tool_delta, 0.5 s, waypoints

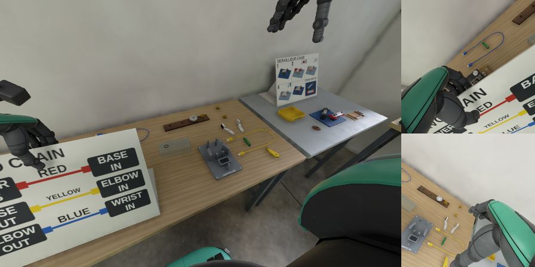R 198 45 370, 0 100 0, -38 0 93, 96, tips 15 -12 123, 21 106 124, 4 106 125, -13 107 122, -28 104 102. L -366 286 210, 6 99 -15, 35 -16 -92, 44, tips 15 -17 124, 21 -77 126, 4 -76 125, -12 -78 122, -27 -79 109. Base. Camera 532, 2 69 72, 100 -3 0

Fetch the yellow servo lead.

L500500500500500500483t500493500i500511500m500509500r500509500l500507500 B500500500
